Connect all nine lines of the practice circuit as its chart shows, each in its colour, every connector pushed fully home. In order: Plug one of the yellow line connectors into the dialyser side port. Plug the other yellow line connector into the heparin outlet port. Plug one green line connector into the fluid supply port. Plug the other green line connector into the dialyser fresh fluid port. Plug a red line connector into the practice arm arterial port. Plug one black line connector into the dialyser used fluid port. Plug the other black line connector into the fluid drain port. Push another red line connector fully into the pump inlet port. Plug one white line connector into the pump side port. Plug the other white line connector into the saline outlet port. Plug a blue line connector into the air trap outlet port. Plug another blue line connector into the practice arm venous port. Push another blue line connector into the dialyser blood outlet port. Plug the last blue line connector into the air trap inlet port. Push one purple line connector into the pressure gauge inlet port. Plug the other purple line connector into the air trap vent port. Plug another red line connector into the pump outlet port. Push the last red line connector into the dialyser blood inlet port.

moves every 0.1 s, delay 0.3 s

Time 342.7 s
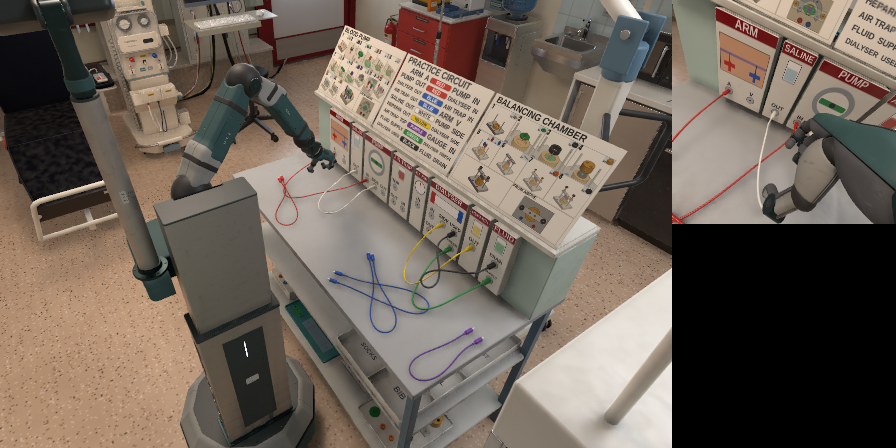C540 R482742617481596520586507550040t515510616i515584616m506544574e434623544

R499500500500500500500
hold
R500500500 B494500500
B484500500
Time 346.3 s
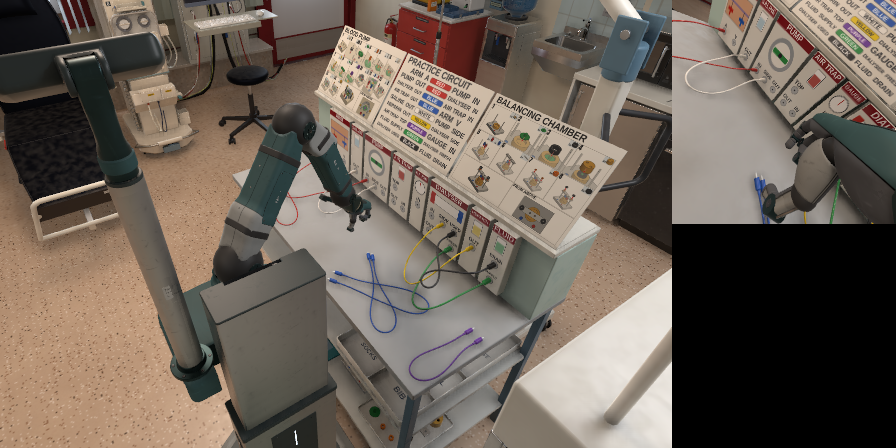C540 R516748535503600502557497582040t515510616i515584616m506544574e476620472

R486508486495485490500
R487511486495485490500
R486516486495486490500
R486521486495486491500
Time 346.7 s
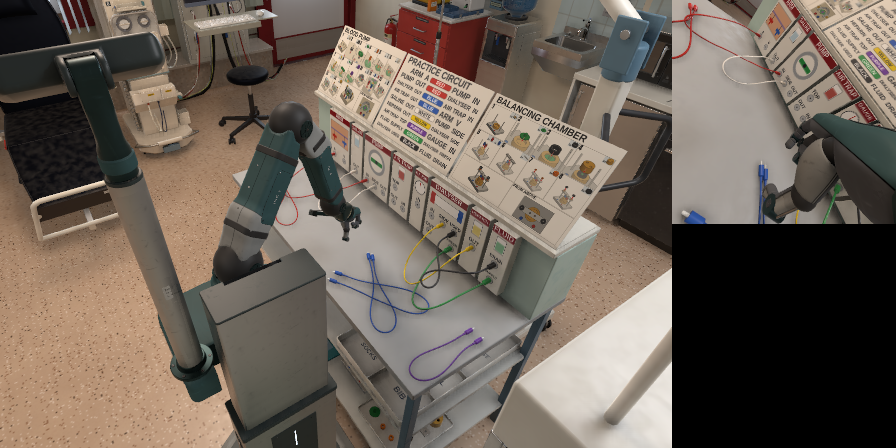C540 R511751529516599498541496591040t515510616i515584616m506544574e474619472

R486531486495487491500
R488538488496488492500
R492541492498492494500
R497537495499496497500
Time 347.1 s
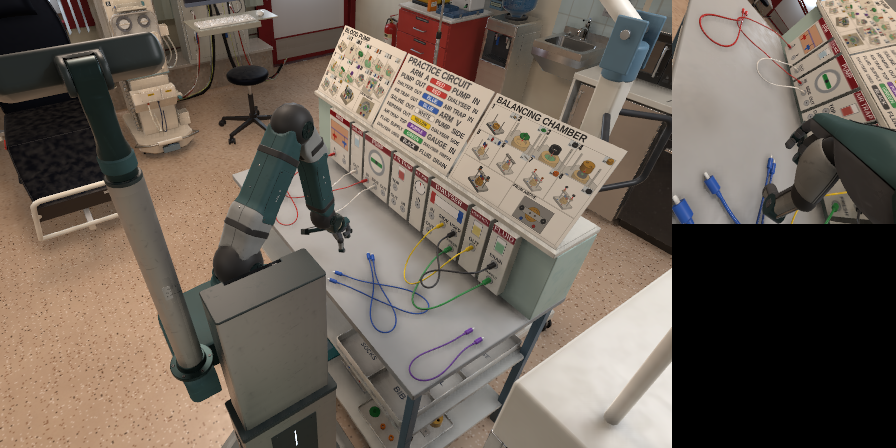C540 R505762522532595495518499598040t515510616i515584616m506544574e476624477

R499529497
R500521499
R500511500
hold
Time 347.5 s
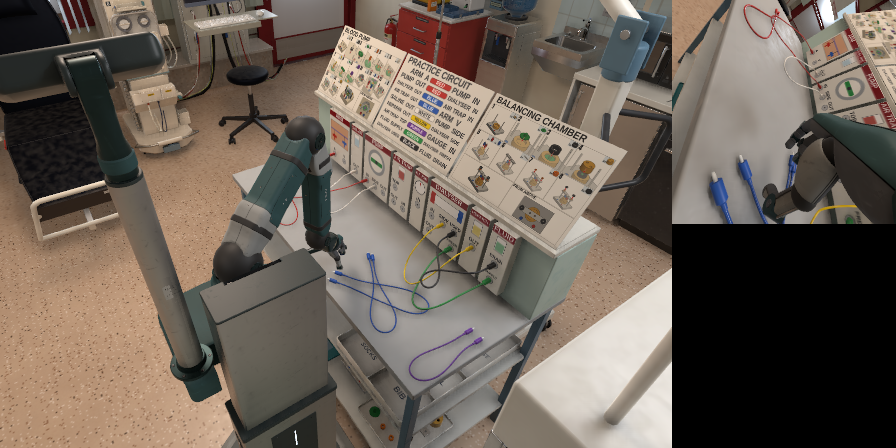C540 R504776520536593496512500599040t515510616i515584616m506544574e482637487

hold
hold
hold
R499506502
R497512503
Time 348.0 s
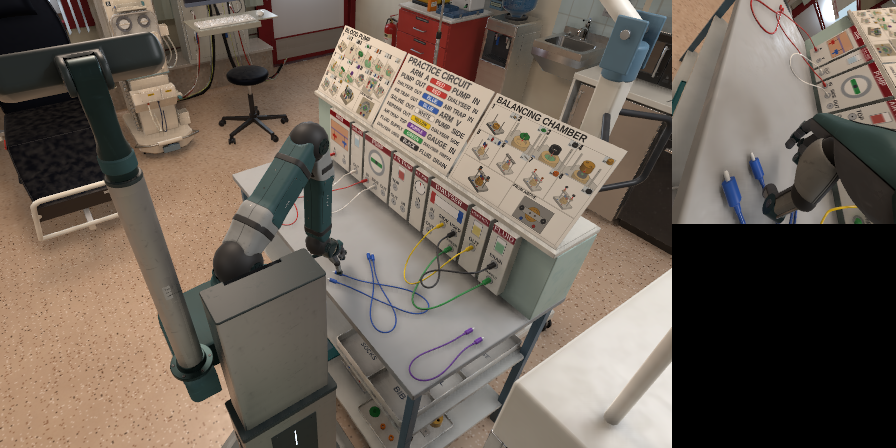C540 R504778520536593496513500599040t515510616i515584616m506544574e483640489

R498514503
R499511502500500500500
R500509501
R500506500
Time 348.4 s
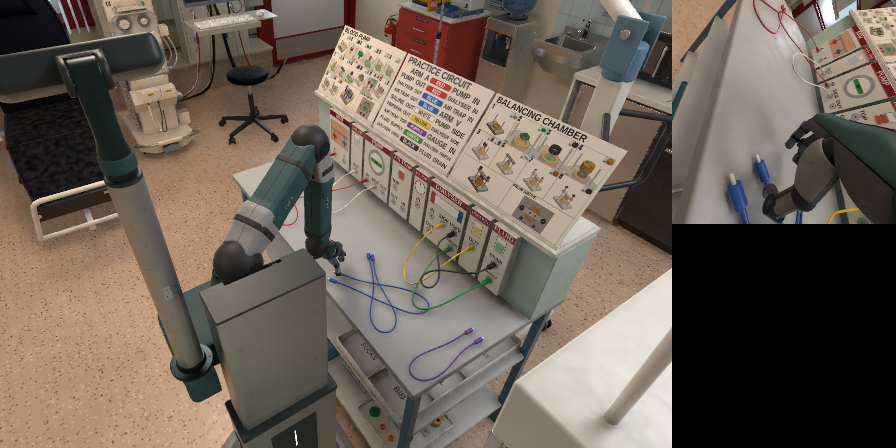C540 R504782521536593496512500599040t515510616i515584616m506544574e483643491

hold
R499500499
R499500496
R498500493500501500500
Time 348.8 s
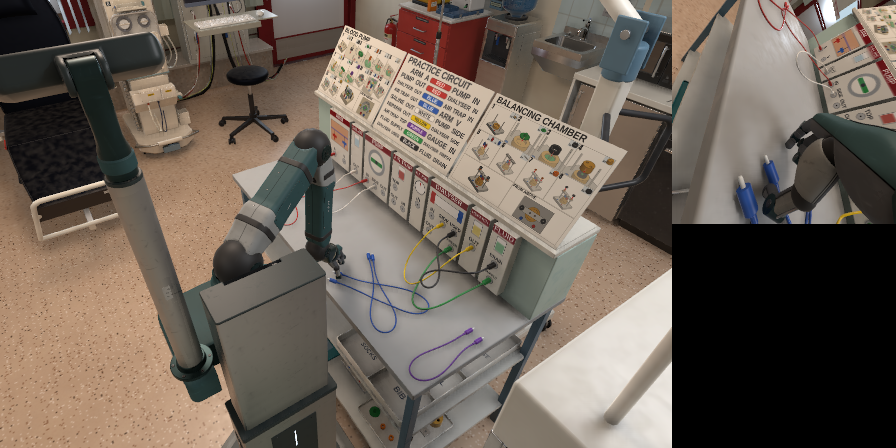C540 R504785521536593496512500599040t515510616i515584616m506544574e484646492

R498500490
R498500488500501500500
R498501489500501500500
R498501491500501500500
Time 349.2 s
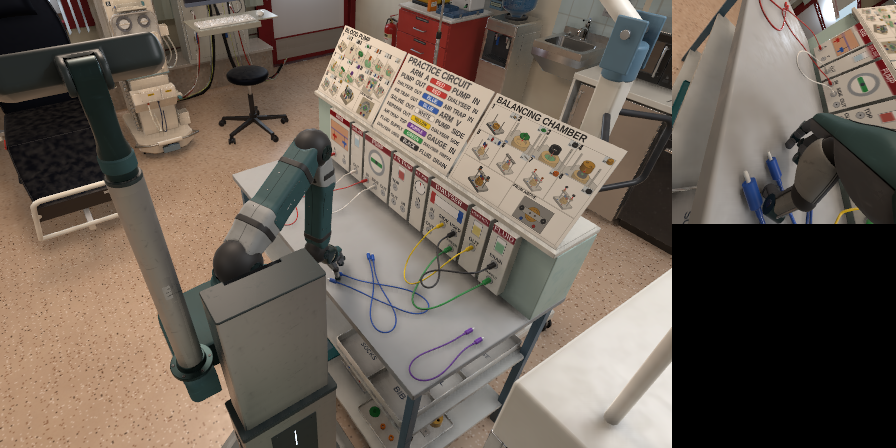C540 R503785517536593496513500599040t515510616i515584616m506544574e485646492

R499501494
hold
hold
hold
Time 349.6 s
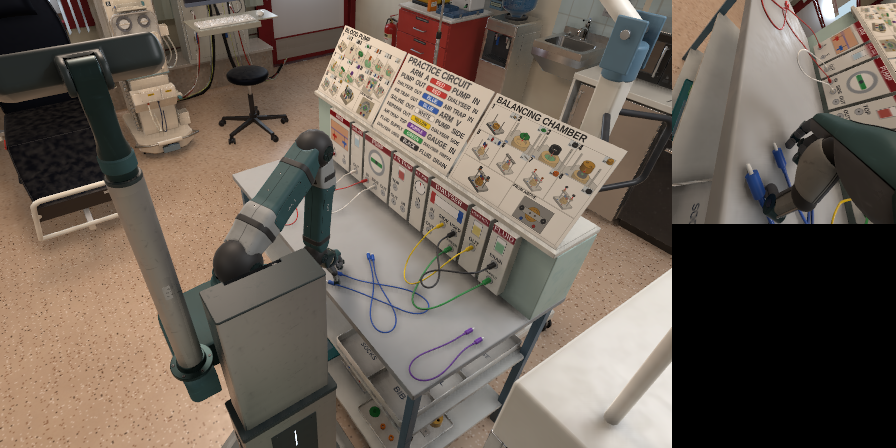C540 R502785514536593495514500599039t515510616i515584616m506544574e486646491

Rt501498499
hold
hold
Rt500499500
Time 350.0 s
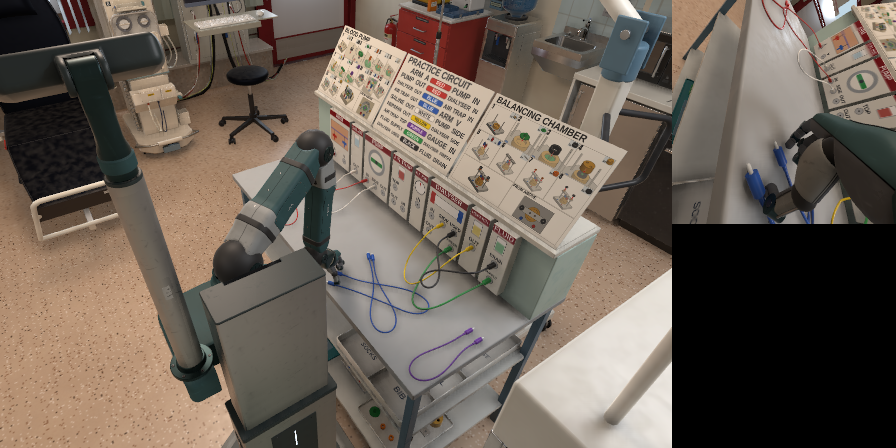C540 R502785514535593495514500599039t515510615i515584616m506544574e486646491

R500499501t500505496i501493492
R500496502t501513492i501488492
R500493503i501489493
R500494505t501509495i501491498
